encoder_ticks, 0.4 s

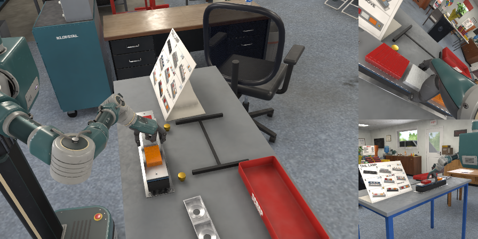R joints 78 39 -103 120 34 -72 86, 490 -35 63, 1 -1 -100, 99 12 0, 71, tips 15 5 125, 23 90 125, 6 91 125, -10 40 57, -21 41 52. Torso joints 733. Base. Camera 569 -887 828, 4 78 -62, 99 -9 -5
2941,2496,881,3409,2431,1227,3032,71,15,5,125,23,90,125,6,91,125,-10,40,57,-21,41,52,733,0,0,2048

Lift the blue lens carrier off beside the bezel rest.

2950,2507,887,3418,2442,1226,3024,56,16,23,124,23,81,126,6,80,124,-10,42,56,-21,42,50,733,0,0,2048
